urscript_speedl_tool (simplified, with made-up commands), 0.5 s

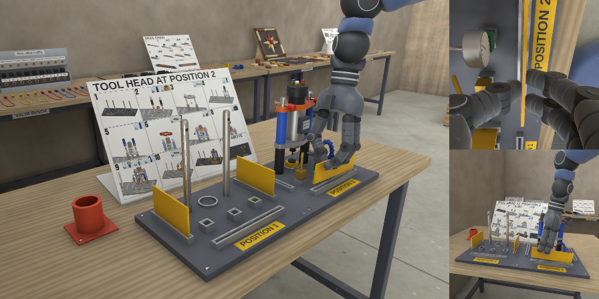R 246 321 758, -12 98 -15, 65 -3 -76, 0, tips 0 -12 176, 15 9 178, -15 10 177. Base. Camera 1213, 0 36 93, 100 0 0

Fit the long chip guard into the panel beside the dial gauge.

speedl(in_tool([0.012, -0.001, 0.026, 0.00, 0.01, 0.00]), a=5)
rq_move(255)
set_thumb([0.000, 0.000, 0.000])
set_index([0.000, 0.000, 0.000])
set_middle([0.000, 0.000, 0.000])
set_base([0.000, 0.000, -0.002])
